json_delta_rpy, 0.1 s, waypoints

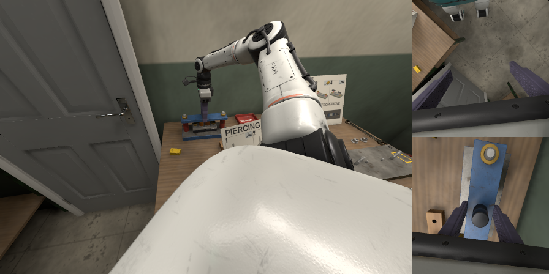R 419 -640 110, 0 0 -100, 59 -81 0, 56. L 366 71 491, 0 0 -100, 0 100 0, 128. Base. Head -62 40. Camera 110 -76 515, 35 -67 -65, -88 -47 0

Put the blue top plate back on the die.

{"right": {"position": {"x": -0.7, "y": 0.9, "z": 4.7}, "grip": 0.36}, "left": {"position": {"x": -0.7, "y": 1.9, "z": 0.4}, "rotation": {"roll": -0.1, "pitch": 0.0, "yaw": 0.0}}, "base": {"forward": -0.7, "left": 0.0, "turn_left": 0.0}, "head": {"pan": 0.1, "tilt": -0.1}}
